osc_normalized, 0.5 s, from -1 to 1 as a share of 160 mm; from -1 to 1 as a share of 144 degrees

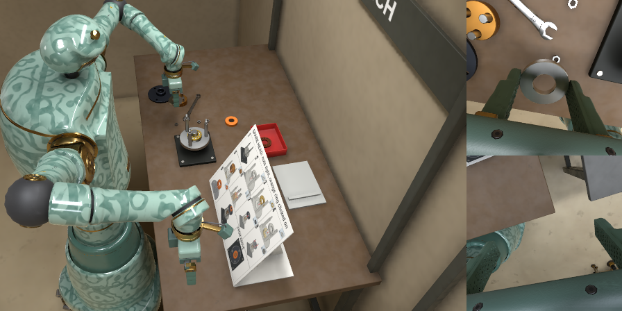R 330 -465 319, 0 0 -100, 0 -100 0, 110. L 316 346 119, 0 0 -100, 9 -100 0, 53. Base. Camera 322 -1011 1290, 12 66 -74, 99 -12 5

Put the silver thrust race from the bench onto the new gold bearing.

[0.000, 0.000, 0.000, 0.000, 0.000, 0.000, -1.00, 0.201, -0.527, 0.444, 0.000, 0.000, 0.000, 0.21, 0.000, 0.000, 0.000]
